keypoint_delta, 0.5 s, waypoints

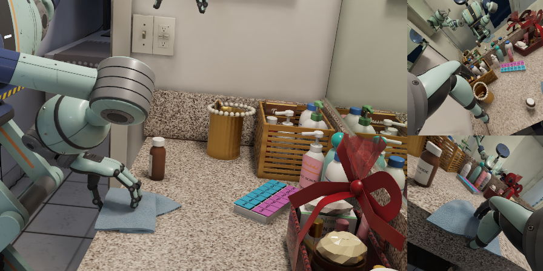R -150 496 949, 32 95 -2, 94 -33 -5, 65, tips 15 8 124, 21 87 125, 4 88 125, -13 87 122. L -55 86 1269, 0 100 0, -100 0 6, 96, tips 15 12 123, 21 -106 124, 4 -106 125, -13 -107 122. Camera 514, 3 32 95, 100 -8 0

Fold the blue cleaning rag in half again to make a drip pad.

R496499500508496499486505500t500508500i500493500m500494500r500492500 L500500500
